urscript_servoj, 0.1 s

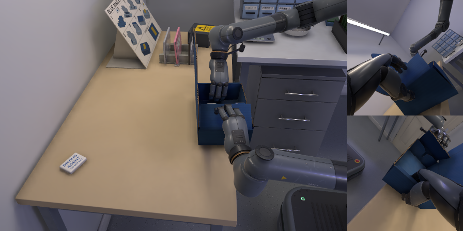R joints 44 37 -44 82 82 -72 -64, 593 -108 20, 11 -7 -99, -13 99 -8, 4, tips 16 45 121, 25 65 123, 6 65 123, -14 65 120. L joints 9 22 7 88 112 -75 -86, 556 158 96, 33 -78 -54, -11 53 -84, 67, tips 17 -5 124, 27 -88 125, 6 -89 124, -16 -89 121. Torso joints 677. Base. Camera 586 866 699, 15 -76 -63, -99 -17 -3
servoj([0.7597, 0.6527, -0.7697, 1.4391, 1.4241, -1.2491, -1.1093]) # right
rq_move(245) # right
set_thumb([0.016, 0.045, 0.121]) # right
set_index([0.025, 0.065, 0.123]) # right
set_middle([0.006, 0.065, 0.123]) # right
set_ring([-0.014, 0.065, 0.120]) # right
servoj([0.1644, 0.3798, 0.1296, 1.5391, 1.9620, -1.3081, -1.5008]) # left
rq_move(77) # left
set_thumb([0.017, -0.005, 0.124]) # left
set_index([0.027, -0.088, 0.125]) # left
set_middle([0.006, -0.089, 0.124]) # left
set_ring([-0.016, -0.089, 0.121]) # left
set_torso([0.677])
set_base([0.000, 0.000, 0.0000])

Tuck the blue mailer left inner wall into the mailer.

servoj([0.7610, 0.6327, -0.7902, 1.4001, 1.4127, -1.2409, -1.1202]) # right
rq_move(255) # right
set_thumb([0.021, 0.068, 0.109]) # right
set_index([0.024, 0.054, 0.120]) # right
set_middle([0.006, 0.062, 0.121]) # right
set_ring([-0.014, 0.062, 0.119]) # right
servoj([0.1729, 0.3625, 0.1198, 1.5360, 1.9545, -1.2931, -1.5023]) # left
rq_move(76) # left
set_index([0.027, -0.088, 0.124]) # left
set_torso([0.676])
set_base([0.000, 0.000, -0.0005])
